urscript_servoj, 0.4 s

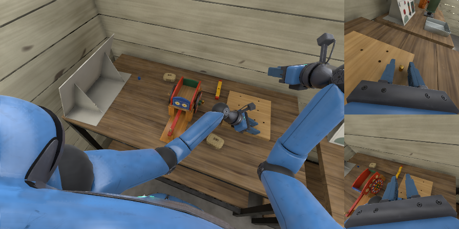R joints 5 38 121 29 -107 167, 636 -159 333, 71 41 -57, 50 -87 1, 24. L joints -28 28 72 47 -60 124, 590 -214 41, 23 -84 -50, -97 -26 0, 36. Torso joints 576. Base. Head 21 55. Camera 98 26 691, 53 21 -82, 36 -93 0
servoj([0.0853, 0.6608, 2.1192, 0.5105, -1.8695, 2.9227]) # right
rq_move(191) # right
servoj([-0.4865, 0.4816, 1.2597, 0.8180, -1.0511, 2.1638]) # left
rq_move(158) # left
set_torso([0.576])
set_base([0.000, 0.000, 0.0000])
set_head([0.3674, 0.9612])

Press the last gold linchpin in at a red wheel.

servoj([-0.4863, 0.4812, 1.2606, 0.8179, -1.0517, 2.1644]) # left
rq_move(255) # left
set_base([0.000, 0.000, 0.0001])
